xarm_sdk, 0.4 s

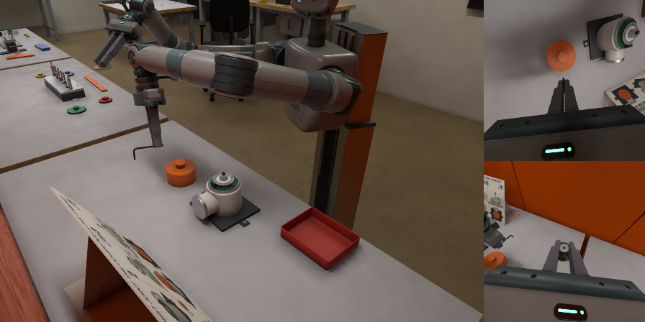R 794 -103 327, 62 56 -56, 67 -74 0, 22. L 654 179 138, -1 30 -95, -30 91 29, 4. Base. Camera 667 1173 665, -23 -82 -52, -96 27 0
right.set_servo_cartesian([793.8, -102.5, 327.3, 179.9, -56.2, 42.2])
right.set_gripper_position(143)
left.set_servo_cartesian([654.1, 178.9, 138.2, 162.9, 4.5, -162.8])
left.set_gripper_position(25)
base.move(0.0, 0.0, 0.0)

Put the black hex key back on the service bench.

right.set_servo_cartesian([793.9, -103.3, 327.3, 179.9, -56.2, 42.3])
right.set_gripper_position(0)
left.set_servo_cartesian([686.5, 116.4, 107.9, 148.5, 5.1, -178.8])
left.set_gripper_position(0)
base.move(0.0, -0.1, 0.0)
